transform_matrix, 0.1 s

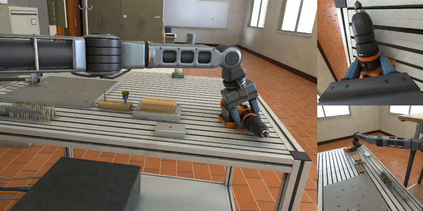R 672 -767 38, 7 -44 -90, -16 88 -44, 54. Camera -102 -499 343, 94 3 -33, 5 -100 4
matrix: -0.985 -0.158 0.068 0.672 -0.172 0.883 -0.437 -0.767 0.009 -0.442 -0.897 0.038; gripper: 0.054

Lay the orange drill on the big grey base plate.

matrix: -0.984 -0.166 0.071 0.673 -0.180 0.882 -0.435 -0.767 0.010 -0.441 -0.898 0.046; gripper: 0.044
